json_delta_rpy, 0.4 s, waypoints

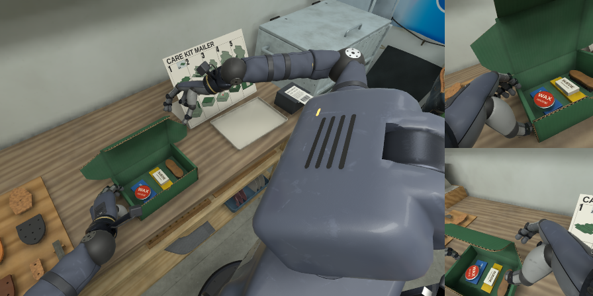R 553 -133 1068, 1 62 -78, 100 0 2, 64, tips 14 7 125, 24 85 126, 6 85 125, -10 40 66, -21 39 60. L 505 125 897, 20 -44 -88, -96 10 -27, 67, tips 14 -7 124, 24 -93 124, 4 -87 125, -13 -88 121, -28 -90 109. Base. Camera 83 173 1578, 42 -47 -78, -72 -70 4

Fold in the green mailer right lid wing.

{"right": {"position": {"x": 33.9, "y": -45.4, "z": -37.4}, "rotation": {"roll": 13.8, "pitch": -3.4, "yaw": 3.3}, "grip": 0.65, "thumb": {"thumb_x": 0.5, "thumb_y": 1.5, "thumb_z": 0.0}, "index": {"index_x": 0.0, "index_y": 0.2, "index_z": 0.0}, "middle": {"middle_x": 0.0, "middle_y": 0.2, "middle_z": 0.0}, "ring": {"ring_x": 0.0, "ring_y": 0.0, "ring_z": -0.2}, "little": {"little_x": 0.2, "little_y": 0.0, "little_z": 0.0}}, "left": {"position": {"x": 0.5, "y": 0.7, "z": -10.5}, "rotation": {"roll": 0.6, "pitch": 2.2, "yaw": 0.2}, "grip": 0.67, "thumb": {"thumb_x": 0.9, "thumb_y": 0.0, "thumb_z": 0.1}, "index": {"index_x": -2.9, "index_y": 5.5, "index_z": 0.7}, "middle": {"middle_x": 0.0, "middle_y": -0.1, "middle_z": 0.0}, "ring": {"ring_x": 0.0, "ring_y": -0.2, "ring_z": 0.0}, "little": {"little_x": 0.1, "little_y": 0.3, "little_z": 0.3}}, "base": {"forward": 0.1, "left": 0.0, "turn_left": 0.0}}
